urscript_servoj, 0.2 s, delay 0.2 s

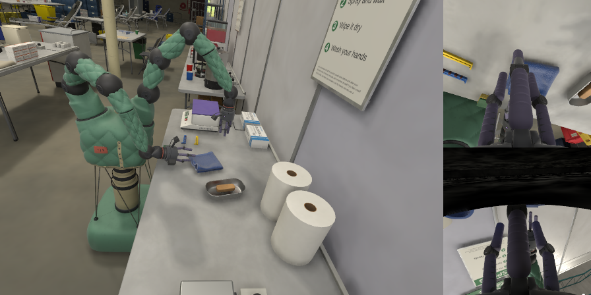R joints -52 59 51 70 119 59 -23, 173 433 55, -33 92 -22, -78 -40 -49, 56. L joints 87 -2 17 108 -1 37 64, 50 620 154, 0 0 -100, 49 87 0, 38. Torso joints 173. Camera 1212 427 759, -84 14 -52, 8 99 14
servoj([-0.9084, 1.0375, 0.8874, 1.2176, 2.0834, 1.0224, -0.3929]) # right
rq_move(116) # right
servoj([1.5260, -0.0301, 0.2883, 1.8873, -0.0167, 0.6439, 1.1089]) # left
rq_move(160) # left
set_torso([0.173])

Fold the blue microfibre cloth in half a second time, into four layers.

servoj([-0.9335, 1.1024, 0.8722, 1.1549, 2.1003, 1.0601, -0.3824]) # right
